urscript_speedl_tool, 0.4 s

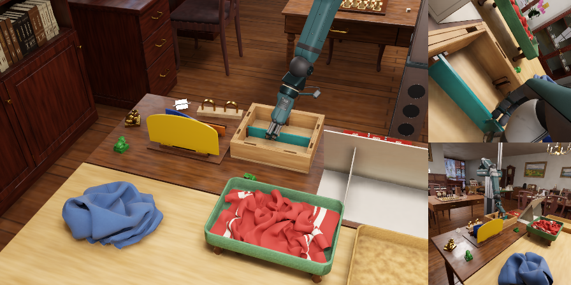R 160 928 1212, -26 96 12, -44 0 -90, 21, tips 15 29 124, 22 65 125, 4 64 125. Base. Camera 972, -3 62 78, 100 5 0

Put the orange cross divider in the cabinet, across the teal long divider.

speedl(in_tool([-0.004, -0.002, -0.012, 0.00, 0.00, 0.00]), a=5)
rq_move(199)
set_thumb([0.000, 0.000, 0.000])
set_index([0.000, 0.000, 0.000])
set_middle([0.000, 0.000, 0.000])
set_base([0.000, 0.000, 0.000])
